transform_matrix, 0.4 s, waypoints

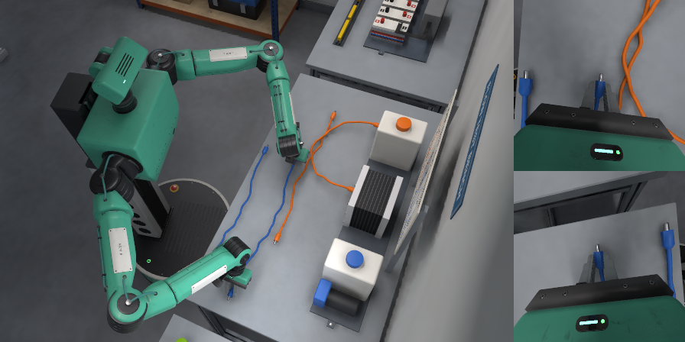R 470 -419 21, -8 -38 -92, -98 21 0, 17. L 592 155 20, 8 38 -92, 98 -21 0, 16. Base. Camera 748 -791 1564, -17 48 -86, 97 22 -7
right matrix: -0.188 -0.979 -0.084 0.470 -0.901 0.206 -0.383 -0.419 0.392 0.003 -0.920 0.021; gripper: 0.017
left matrix: 0.194 0.978 0.078 0.592 0.900 -0.209 0.382 0.155 0.390 -0.003 -0.921 0.020; gripper: 0.016
base: 0.000 0.000 0.000

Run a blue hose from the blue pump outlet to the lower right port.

right matrix: 0.175 -0.982 0.076 0.508 -0.905 -0.191 -0.381 -0.403 0.388 -0.002 -0.921 0.134; gripper: 0.000
left matrix: 0.526 0.822 0.218 0.617 0.756 -0.569 0.322 0.113 0.389 -0.005 -0.921 0.136; gripper: 0.000
